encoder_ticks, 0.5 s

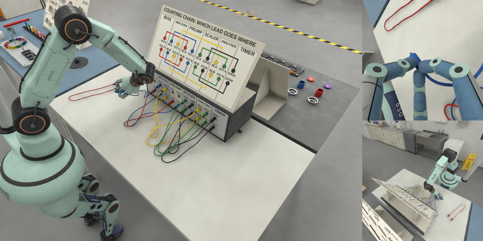R joints 19 28 110 42 70 27, 385 22 121, -16 69 -71, 21 -68 -70, 8, tips 0 -20 147, 8 -2 140, -8 -2 141. Torso joints 280. Base. Camera -142 -852 925, 52 46 -72, 66 -75 0
2261,2362,3303,2528,2839,2359,8,0,-20,147,8,-2,140,-8,-2,141,280,0,0,2048

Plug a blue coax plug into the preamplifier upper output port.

2406,2328,3400,2774,2729,2383,9,0,-19,147,-8,-3,131,8,-3,132,280,0,0,2048
